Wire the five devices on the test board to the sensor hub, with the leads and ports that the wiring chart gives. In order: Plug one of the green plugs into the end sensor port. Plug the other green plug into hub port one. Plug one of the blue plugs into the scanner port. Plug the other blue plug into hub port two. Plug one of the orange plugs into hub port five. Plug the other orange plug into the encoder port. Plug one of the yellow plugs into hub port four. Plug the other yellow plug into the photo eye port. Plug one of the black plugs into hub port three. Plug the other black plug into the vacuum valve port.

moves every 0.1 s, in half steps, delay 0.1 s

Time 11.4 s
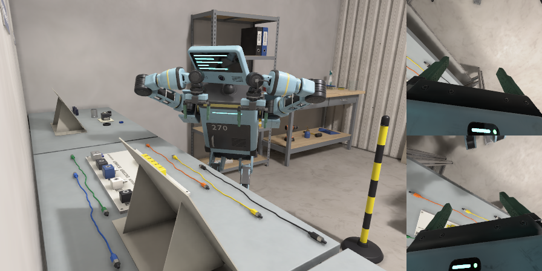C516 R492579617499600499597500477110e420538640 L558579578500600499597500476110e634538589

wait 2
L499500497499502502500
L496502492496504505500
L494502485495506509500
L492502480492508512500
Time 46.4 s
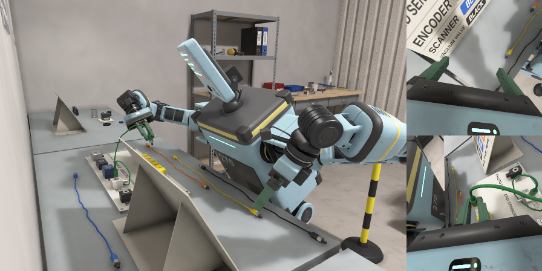C516 R449582522554558439418522448016e441573626 L538582407461588526556500583110e632550414

R505574523475468519500
R505574516478472516500
R503566510483480511500e508510509
R499552502489488509500
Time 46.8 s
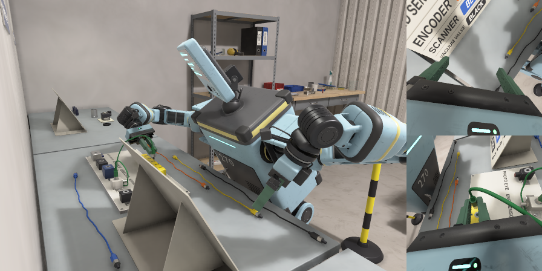C516 R450598526560554442429503430016e444577630 L538582407461588526556500583110e632551414

R498528499
R500510500499498502500
hold
hold
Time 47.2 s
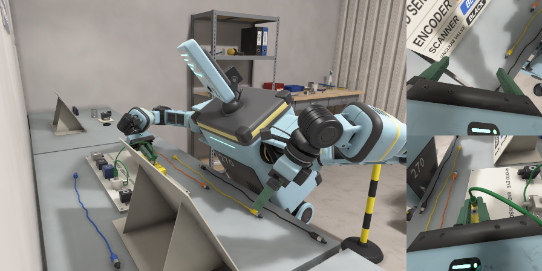C516 R450602526561554442431499428016e444578630 L538582407461588526556500583110e632551414

R504504508502500501500
R506510515503500503500
R504514512503500503500
R502514505
hold
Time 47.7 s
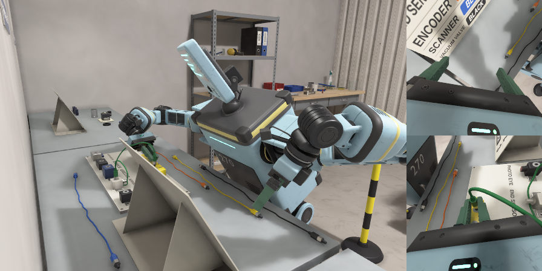C516 R451604528560556443431500428016e446578631 L539582407461588526556500583110e632551414

R500502500
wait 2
R500502500
R500504500
R500506500
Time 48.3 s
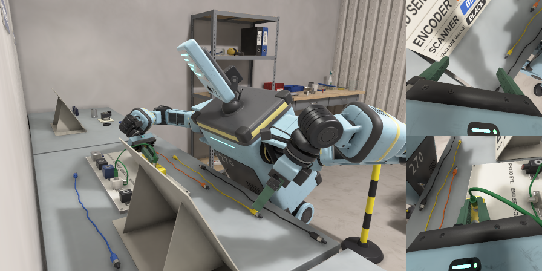C516 R451605528560556443431500428016e446578631 L538582407461588526556500583110e632551414

R500508500
R500508500
R500510500
R500512500
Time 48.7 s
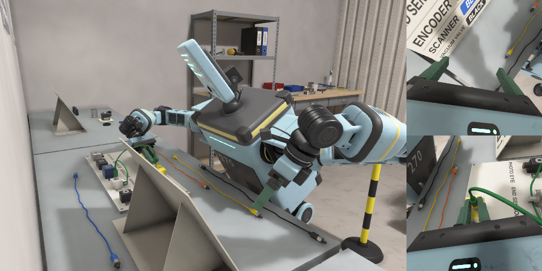C516 R451606528560556443431500428016e446578631 L538582407461588526556500583110e632551414

R500512500
R500512500
R500514500
R500516500
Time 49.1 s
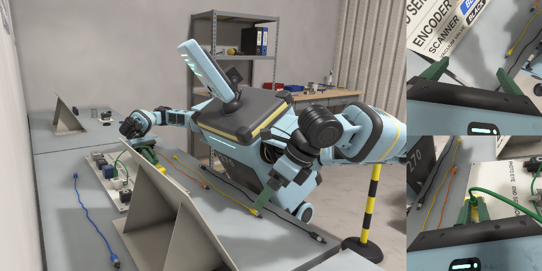C516 R451608528560556442431499428016e446578632 L539582407461588526556500583110e632551414

R500520500
hold
R500512500
hold
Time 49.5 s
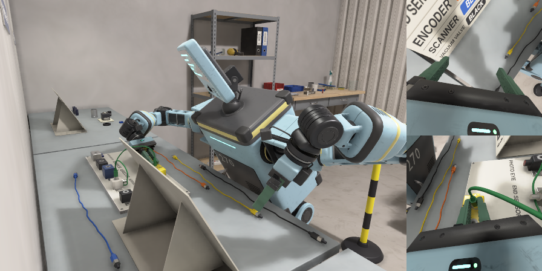C516 R451609528560555442431499428016e446579632 L539582407461588526556500583110e632551414

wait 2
R500508500
R500506500
R500502500
R500498500
hold
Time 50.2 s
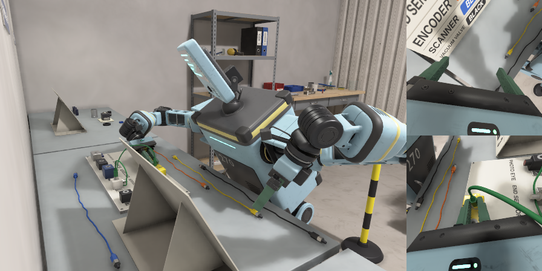C516 R451609528560556443431500428016e446579632 L538582407461588526556500583110e632551414

hold
R500498500500500500510
R500498500500500500508
hold
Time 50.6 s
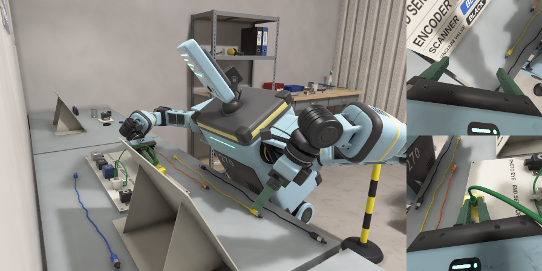C516 R451609528560556443431500428026e446579631 L538582407461588526556500583110e632551414

hold
R489490509
R471472528
R452454547
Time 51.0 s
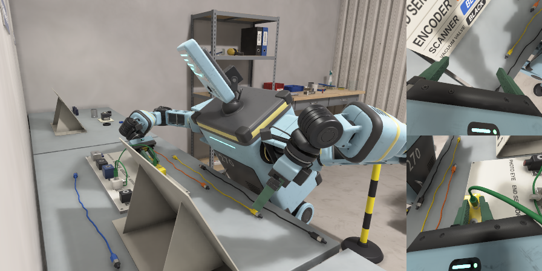C516 R449607530560556443431500428024e447578633 L538582407461588526556500583110e632551414

R437440561
R424436563504500501500
R414440559508502507500
R410458539518504515503
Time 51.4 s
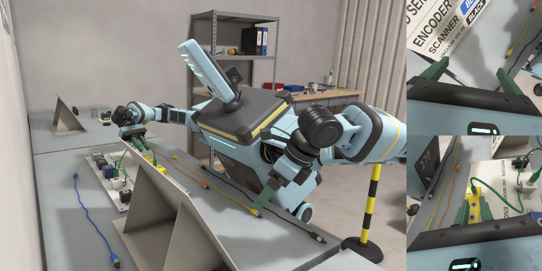C516 R434594543558558444430500428024e448575634 L539582407461588526556500583110e632551414

R409484511531506521500e452482448
R411504488540506526500e448482436
R417512478543508530500
R421516473542510531500
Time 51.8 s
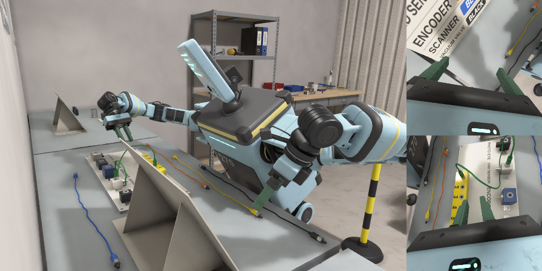C516 R415591545545579457427505432027e437572621 L538582407461588526556500583110e632551413

R419512470540510531500
R419510470540508531500
R418508468542508531500e468458415 Le502500501
R418506468542508531500e479442414
